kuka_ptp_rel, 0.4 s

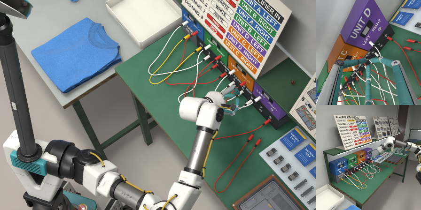R joints 73 117 -34 105 -91 63 29, 548 -632 155, 65 -35 -67, -60 31 -74, 15, tips 0 -13 200, 12 7 199, -13 8 200. Torso joints 119. Base. Camera -341 -786 1829, 41 22 -89, 33 -94 -9

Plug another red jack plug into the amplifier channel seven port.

PTP_REL {A1 15.91, A2 10.42, A3 -19.80, A4 3.15, A5 7.93, A6 -7.03, A7 -17.55}
GRIP(14.6)
SET_torso({t1 1.5})
